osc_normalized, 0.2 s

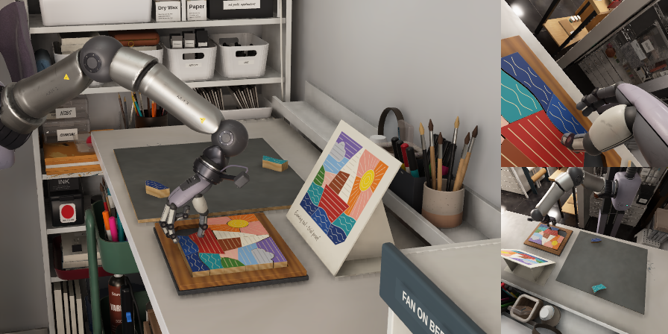R 264 -561 52, 6 0 -100, -94 33 -5, 37, tips 13 15 105, 20 64 106, 5 64 105, -8 34 55. Base. Camera -482 -1798 675, 55 77 -32, 81 -59 0

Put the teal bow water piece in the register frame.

[0.080, 0.000, 0.087, -0.010, -0.001, 0.113, 0.08, 0.000, 0.000, 0.000, 0.000, 0.000, 0.000, 0.000, 0.000, 0.000, 0.000, 0.000, 0.000, 0.000, 0.000, 0.000]
